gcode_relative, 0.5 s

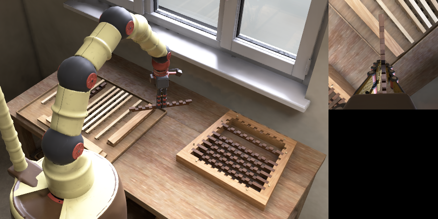R 658 80 107, 0 0 -100, 67 74 0, 13. Base. Camera -485 -761 1388, 59 43 -68, 58 -81 0

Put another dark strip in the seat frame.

G91 G1 X33.3 Y-104.8 Z3.4 A0.1 B-0.4 C-12.6 S8.8
